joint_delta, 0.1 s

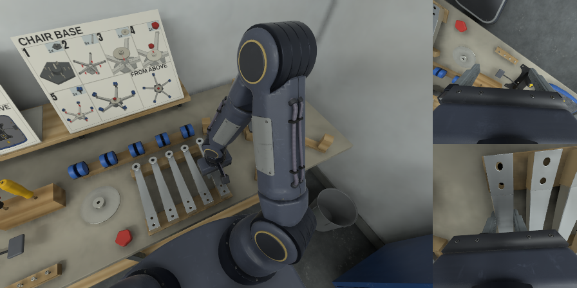R joints -20 37 -17 130 -40 16 44, 349 -168 817, 7 1 -100, -1 100 1, 33. L joints -21 -26 -36 110 -35 87 16, 228 425 1083, 0 0 -100, -48 88 0, 110. Torso joints 505. Base. Camera 37 -30 1507, 51 -24 -82, -43 -90 0

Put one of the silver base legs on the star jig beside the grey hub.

R514410553495542601459468 B500500500
